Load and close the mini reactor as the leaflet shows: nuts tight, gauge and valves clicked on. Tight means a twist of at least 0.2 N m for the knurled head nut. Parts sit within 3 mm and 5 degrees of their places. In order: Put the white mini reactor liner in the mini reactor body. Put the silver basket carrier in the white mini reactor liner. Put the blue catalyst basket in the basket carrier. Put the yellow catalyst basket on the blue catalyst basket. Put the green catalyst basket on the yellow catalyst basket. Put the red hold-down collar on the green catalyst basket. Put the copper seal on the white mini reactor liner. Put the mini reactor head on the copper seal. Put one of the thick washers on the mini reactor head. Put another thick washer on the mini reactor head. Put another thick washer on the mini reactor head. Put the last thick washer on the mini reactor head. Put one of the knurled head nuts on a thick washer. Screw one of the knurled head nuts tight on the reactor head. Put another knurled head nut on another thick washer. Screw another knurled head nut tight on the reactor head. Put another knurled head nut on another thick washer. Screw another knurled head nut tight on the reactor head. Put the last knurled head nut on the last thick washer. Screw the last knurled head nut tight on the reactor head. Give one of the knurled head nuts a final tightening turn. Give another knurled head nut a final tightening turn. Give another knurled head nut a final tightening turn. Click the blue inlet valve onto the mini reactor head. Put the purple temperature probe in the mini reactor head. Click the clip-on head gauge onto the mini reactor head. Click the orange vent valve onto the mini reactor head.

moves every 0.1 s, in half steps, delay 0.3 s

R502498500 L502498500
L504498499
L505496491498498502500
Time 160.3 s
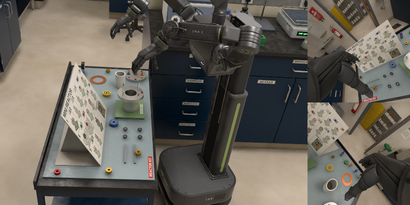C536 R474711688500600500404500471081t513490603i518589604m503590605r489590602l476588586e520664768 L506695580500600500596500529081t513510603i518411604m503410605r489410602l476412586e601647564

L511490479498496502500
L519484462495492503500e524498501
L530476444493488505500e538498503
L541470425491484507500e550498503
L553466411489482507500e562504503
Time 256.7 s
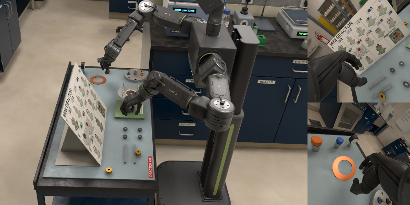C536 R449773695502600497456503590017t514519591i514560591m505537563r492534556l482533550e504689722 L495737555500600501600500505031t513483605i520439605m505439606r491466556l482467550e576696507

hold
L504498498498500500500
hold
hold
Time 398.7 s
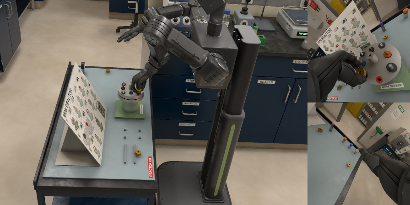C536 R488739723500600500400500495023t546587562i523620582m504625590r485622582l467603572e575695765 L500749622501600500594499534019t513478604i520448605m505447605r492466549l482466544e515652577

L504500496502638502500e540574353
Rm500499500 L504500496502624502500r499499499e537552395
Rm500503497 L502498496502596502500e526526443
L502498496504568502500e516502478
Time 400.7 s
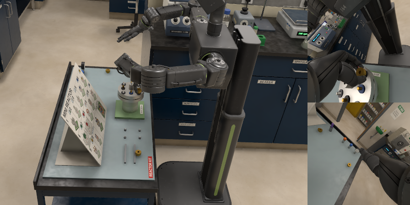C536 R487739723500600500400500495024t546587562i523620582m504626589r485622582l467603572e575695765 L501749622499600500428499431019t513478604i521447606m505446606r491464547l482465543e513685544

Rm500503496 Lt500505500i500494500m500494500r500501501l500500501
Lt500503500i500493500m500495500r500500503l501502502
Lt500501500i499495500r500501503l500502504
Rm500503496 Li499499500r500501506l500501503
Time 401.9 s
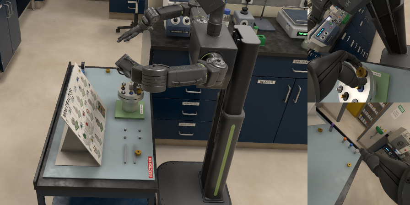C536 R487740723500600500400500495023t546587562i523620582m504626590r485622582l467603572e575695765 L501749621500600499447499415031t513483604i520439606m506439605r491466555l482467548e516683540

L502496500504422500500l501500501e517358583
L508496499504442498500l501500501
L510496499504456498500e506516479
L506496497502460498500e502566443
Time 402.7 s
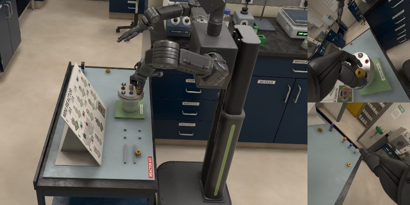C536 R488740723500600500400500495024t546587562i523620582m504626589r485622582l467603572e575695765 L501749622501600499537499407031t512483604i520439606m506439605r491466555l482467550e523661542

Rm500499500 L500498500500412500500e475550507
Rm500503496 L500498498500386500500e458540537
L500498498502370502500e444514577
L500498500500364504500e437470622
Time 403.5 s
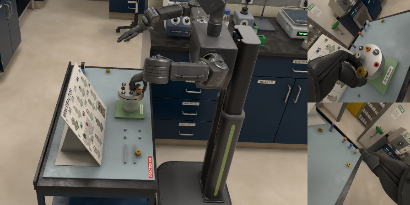C536 R487739723500600500400500495024t546587562i523620582m504626589r485622582l467603572e575695765 L501749621502600500596498471031t512483604i520439606m506439605r491466555l482467550e515674545

L501496494496360502500i500502500m500501500e525426660
L502496496498358502500t500495500i500507500m500505500
Rm500500499 L504498498498358500500e505498580
Rm500500499 L504498498498386500500i500507499m500505500e505500560
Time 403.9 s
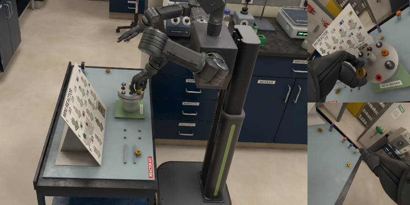C536 R487740723500600500400500495023t546587562i523620582m504625590r485622582l467603572e575695765 L501749622501600501590498545031t512483604i520439606m506439605r491466555l482467550e512658574

Rm500500499 L504498498498428500500t500501500i500507499m500505500
Rm500503496 Li500501500m500505500
Rm500503496 Lm500505500
Lt502493499i499503499m499502499
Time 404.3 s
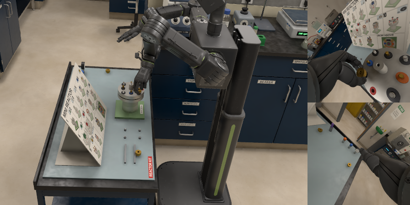C536 R487739723500600500400500495024t546587562i523620582m504626589r485622582l467603572e575695765 L501749621500600500535500594023t511480604i520446606m506444605r491466555l482467550e514654589

L502500500t502486497i499507497m499504497r500500498l500500499
L502500500t502485497i499508498m499505497l500500498
Lr500500497l501500498
Lt502487497m500506498l501500498
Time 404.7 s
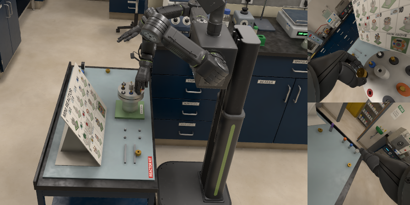C536 R488739723500600500400500495024t546587562i523620582m504626589r485622582l467603572e575695765 L501749621500600500521500598022t512481604i520447606m506447606r491466555l482467550e514654592

Lr500500498l501500498
Li498508497r500500498l500500498
L504500496
Rm500499500 Lr500500498l500500498
Rm500503496
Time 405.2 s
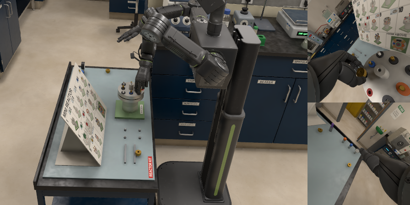C536 R488739723500600500400500495024t546587562i523620582m504626589r485622582l467603572e575695765 L501749621500600500521500598019t511479604i520447606m505447605r492466552l483467546e514654592

Lt502487497m500505498r500499498l500499498
hold
Rm500503496 Lt501486497r500499498
L502500498502510500500t502483495i499509497m500506497l500499499
Rm500499500 L502500498500546498500t502481495i499510497m500507497r500499499e491510475
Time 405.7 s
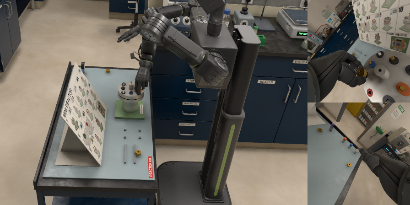C536 R487740723500600500400500495024t546587562i523620582m504626589r485622582l467603572e575695765 L501749621500600500521500598019t511480604i520448605m505448605r492466549l482466544e514654592

Rm500503497 L500500500500588500500
L500500500500618500500t501485496i498509497m499505498r500499499e508482465
L500500500502632500500t501483495i498509497m499506497
Rm500500499 L502500500500636500500t502482495e513478434
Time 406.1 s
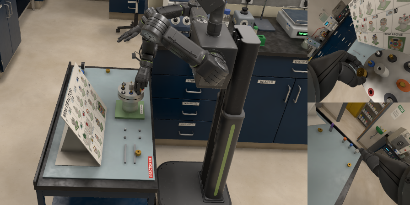C536 R488739723500600500400500495023t546587562i523620582m504625591r485622582l467603572e575695765 L501749621500600500533500594019t511479604i521448605m506448605r492465547l482465543e514654591

Rm500500499 L502500502500638500500e498510392
Rm500500499 L502500500500640500500i498510497e497532360
Rm500503496 L504500500502640500500
Rm500503496 L504500500502638500500e521546341
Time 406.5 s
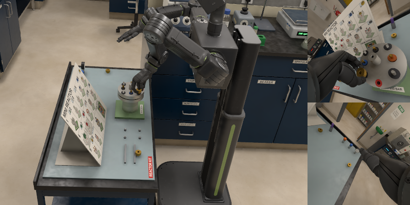C536 R488739723500600500400500495024t546587562i523620582m504627589r485622582l467603572e575695765 L500749621501600500587500550019t511479604i520448605m505448605r492464547l482465542e515651583

L506500499502638502500e530566336
L504500498502638502500e539576341
L504500496502632502500e539562379
L504500496502606502500e530536426
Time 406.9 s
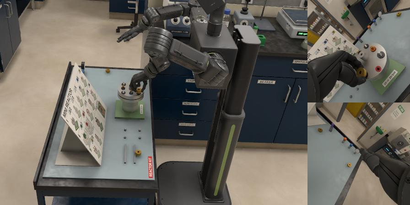C536 R487739723500600500400500495024t546587562i523620582m504626589r485622582l467603572e575695765 L500749622502600499597498475019t511479604i520448606m505448605r492464547l482465542e516655561

L502500498504578502500e518512466
L502500498504556500500t501484495i498513495m500508497e509492493
L502500498502546500500
L504500498502542498500
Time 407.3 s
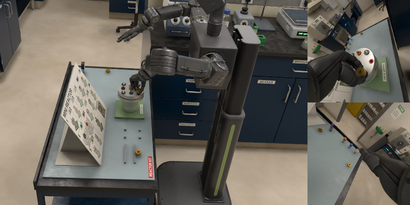C536 R487739723500600500400500495024t546587562i523620582m504626589r485622582l467603572e575695765 L501749622500600498559499420019t511478604i520446606m505446605r492464547l482465542e522665541

Rm500499500 L502500498500542500500e499442550
Rm500503496 L500500498500548500500
L500500498500560502500e490600443
L502500496502574500500
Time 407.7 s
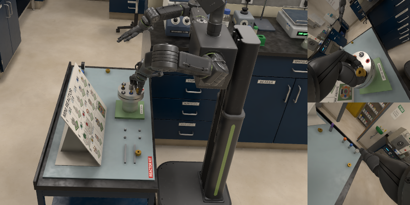C536 R487740723500600500400500495023t546587562i523620582m504626589r485622582l467603572e575695765 L501749622501600500535499406018t509478604i520447605m505446605r492464547l482465542e523661542

Rm500503496 L501500494502592498500t503482495i498510497m500506498
L501500494502610498500e469610495
Rm500499500 L504500496502626498500
Rm500503497 L504500498502634498500t501485496i498513496m500508497e448562558
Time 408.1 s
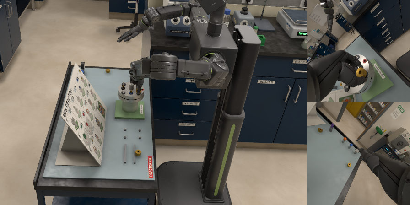C536 R488739723500600500400500495024t546587562i523620582m504626589r485622582l467603572e575695765 L501749622499600499502499400018t510478604i520447605m505447605r492464547l482465542e522669538

L504500498502620498500t500492498i499508498m500505498e451530568
L502500498502580498500t500499500i500501500m500501500
Rm500500499 L502500498502522498500t500501500i500499500m500499500
Rm500500499 L502500498500456498500t500501500i500498500m500498500e517488474
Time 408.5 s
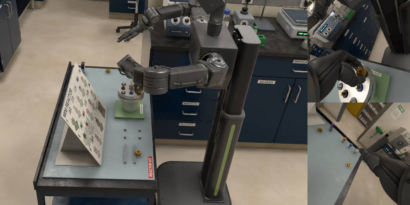C536 R488739723500600500400500495024t546587562i523620582m504626589r485622582l467603572e575695765 L501749622499600499440499420019t511478604i520446606m505447605r492464547l482465542e516684539

Rm500500499 L502500496500406500500t500501500i500498500m500498500
Rm500503496 L502500498498376500500t501502500i500497500m500497500e548450442
Rm500503496 L502498498500372500500t501504500i500494500m500495500r500500501l500500502e546426461
L500496500502382500500t501502500i500494499m500495499r500502505l500501502
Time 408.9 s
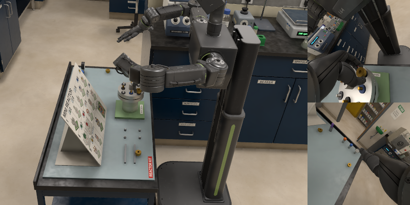C536 R487740723500600500400500495023t546587562i523620582m504626589r485622582l467603572e575695765 L501749622500600500433500426023t511480604i520444606m505444605r492464547l482465542e513685544

L500496502504394500500t501501500i500497499r500501504l501502505e526366535
L500496500504410502500i500500499m500499500l500501503e521346578
L506496499502432500500i500501500r500502503e514382573
L510494499504450498500r500502503l500500501
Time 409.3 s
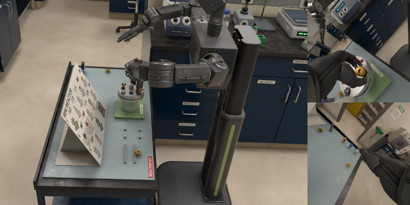C536 R488739723500600500400500495024t546587562i523620582m504626589r485622582l467603572e575695765 L500750621500600499494499400032t512482604i520438605m505439605r492465550l482466544e520675537

L508496499502458498500
L502498496502460500500r500499502l501500503
L497498494502460500500r500499502
L498498498502462502500
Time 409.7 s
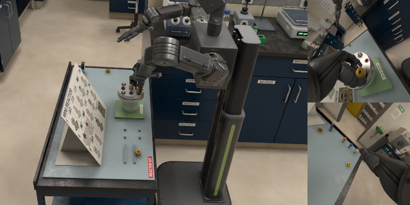C536 R488740724500600500400500495024t546587562i523620582m504626589r485622582l467603572e575695765 L501749622500600499531499405032t512483604i520439605m505438605r492467553l482467547e523657545

Rm500499500 L500498500500458500500
Rm500503496 L500500500498434500500
L500500498498404500500
L500500498500378502500m500499500e451540548
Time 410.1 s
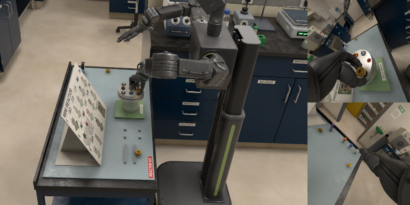C536 R487739723500600500400500495024t546587562i523620582m504626589r485622582l467603572e575695765 L501749621501600500551500414031t512483604i520439605m505439605r492466555l482467550e523667538

Rm500503496 L500496500502366502500e441506585
Rm500499500 L502494502502362504500e440454633
Rm500502497 L502496502500362502500e452418668
Rm500503496 L502498498496362502500e474394690
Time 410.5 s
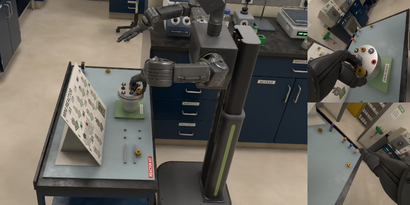C536 R487739723500600500400500495024t546587562i523620582m504626589r485622582l467603572e575695765 L501750621502600499587498450031t512483604i520439605m505439605r492466556l482467550e519675538

L502498496496360502500e501388695
L501498494494360503500e522400685
Rm500503496 L501496494496358502500t500498500i500502500m500502500e522440646
L502496496496358500500t500496500i500505500m500504500
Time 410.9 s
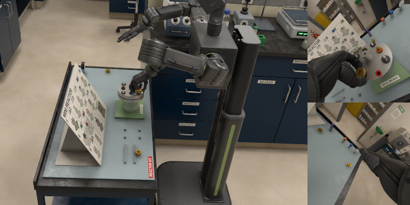C536 R487739723500600500400500495023t546587562i523620582m504626590r485622582l467603572e575695765 L501750622502600501597498523031t512483604i520439605m505439605r492466556l482467550e511666561

L504498498498364500500t500496500m500504500e506496576
L504500498500398498500t500501500i500505500m500504500e506498556
L504500500500440500500i500505500m500504500
L504498500i500505500m500504500
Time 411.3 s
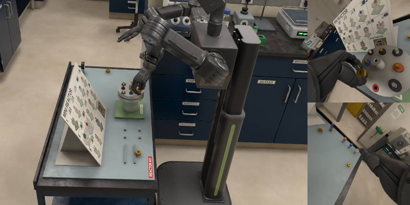C536 R488739723500600500400500495023t546587562i523620582m504626589r485622582l467603572e575695765 L500749621500600500553500585027t512481604i520442605m505441605r492466556l482467550e513654585

Li500505500m500504500
Li500500499m500505500
Lt501497500i499503499m500501500
Lt501490498i499506498m500503498r500500498l500500499
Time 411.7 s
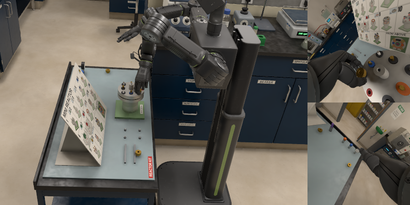C536 R487739723500600500400500495024t546587562i523620582m504626589r485622582l467603572e575695765 L501749621500600500521500598024t512482604i520446606m505446605r492466556l482467550e514654591

Lt502484497i499509498m500506497l500500498
Rm500499500 L502500500500520500500r500500497e493508489
Rm500503496 L500500500500560500500t501485496i498510497m500508497l501500498e491510471
L498500502500598500500i498511497r500500498l501500498e501492468
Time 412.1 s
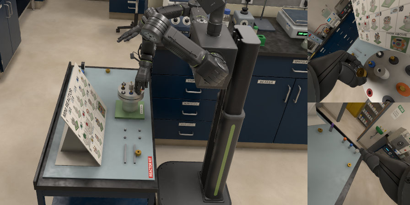C536 R487739723500600500400500495024t546587562i523620582m504626589r485622582l467603572e575695765 L501749621500600500521500598020t512480604i520447605m505447605r492466555l482467549e514654592

L500500502500624500500r500500498
Rm500503496 L500500502500634500500t502483495i498511496r500500498l500500498
L502500502500638500500t504483495r500500498l500500498e510486422
Rm500499500 L504500502502640500500r500500498e497520378
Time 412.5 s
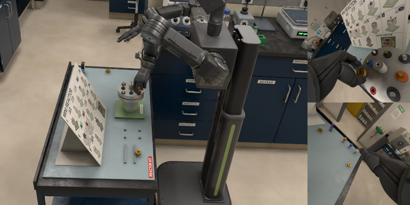C536 R488739723500600500400500495024t546587562i523620582m504626589r485622582l467603572e575695765 L500749621501600500551500586019t511479604i520448606m505448605r492466552l483467547e514654588

Rm500503497 L504498502502638500500r500500498l500500498e500534355
L504500502502638502500
L504500502502638502500e523552343
Rm500500499 L506500501502640502500r499499499l500499499e533570338
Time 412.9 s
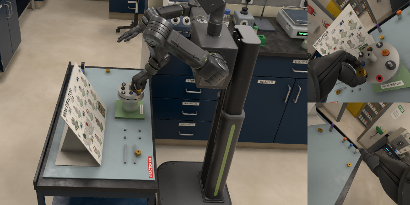C536 R488739723500600500400500495023t546587562i523620582m504625591r485622582l467603572e575695765 L500749621501600500596499526019t512479604i520448605m505448605r492467549l482467545e515652577

Rm500500499 L506500499502640502500e540574349
Rm500500499 L504500498502626502500e537554393
Rm500503496 L504498498502596502500e526528441
Rm500503496 L504498500504568502500r500499499l500499500e516506476
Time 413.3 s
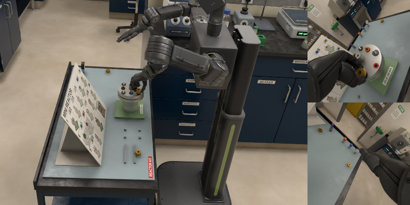C536 R487739723500600500400500495024t546587562i523620582m504627589r485622582l467603572e575695765 L500750622502600499588498452019t512479604i520448605m505448605r492466548l482466543e518659553

L504500500504550500500e506486501
L504500500502544500500
L504500500500542500500e500434556
L502500498500540500500e499450546
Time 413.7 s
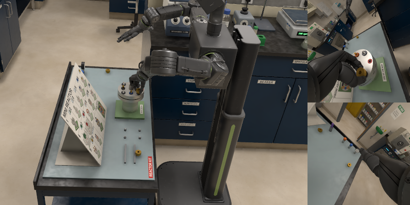C536 R487740723500600500400500495024t546587562i523620582m504626589r485622582l467603572e575695765 L500749622500600500551499414019t512479604i520447605m505448605r491465547l482465543e522665540

L500500500500548502500
L500500500500562500500e489606437
L504500498500576500500
L504500496502594498500
